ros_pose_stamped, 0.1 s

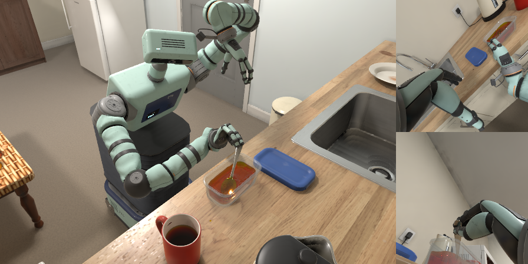R 668 -108 73, 94 -34 6, -12 -18 98, 0, tips 13 34 104, 20 42 105, 5 43 105. L 503 66 164, 0 0 -100, -100 0 0, 81, tips 13 10 103, 18 -89 104, 3 -90 105. Camera 1048 -659 616, -56 57 -60, 71 70 0
right_pose: {position: {x: 0.6678, y: -0.1082, z: 0.0726}, orientation: {x: 0.599, y: 0.334, z: 0.479, w: 0.548}}
right_gripper: {position: 0.0000}
right_thumb: {thumb_x: 0.0125, thumb_y: 0.0340, thumb_z: 0.1041}
right_index: {index_x: 0.0198, index_y: 0.0419, index_z: 0.1052}
right_middle: {middle_x: 0.0049, middle_y: 0.0428, middle_z: 0.1049}
left_pose: {position: {x: 0.5031, y: 0.0661, z: 0.1640}, orientation: {x: 0.708, y: -0.707, z: 0.001, w: 0.001}}
left_gripper: {position: 0.0806}
left_thumb: {thumb_x: 0.0127, thumb_y: 0.0103, thumb_z: 0.1033}
left_index: {index_x: 0.0178, index_y: -0.0890, index_z: 0.1043}
left_middle: {middle_x: 0.0034, middle_y: -0.0895, middle_z: 0.1053}

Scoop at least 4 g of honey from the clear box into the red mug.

right_pose: {position: {x: 0.6678, y: -0.1082, z: 0.0727}, orientation: {x: 0.598, y: 0.334, z: 0.479, w: 0.548}}
right_gripper: {position: 0.0001}
right_thumb: {thumb_x: 0.0181, thumb_y: 0.0611, thumb_z: 0.0900}
right_index: {index_x: 0.0146, index_y: 0.0234, index_z: 0.0954}
right_middle: {middle_x: 0.0040, middle_y: 0.0301, middle_z: 0.0963}
left_pose: {position: {x: 0.5030, y: 0.0661, z: 0.1640}, orientation: {x: 0.708, y: -0.707, z: 0.000, w: 0.000}}
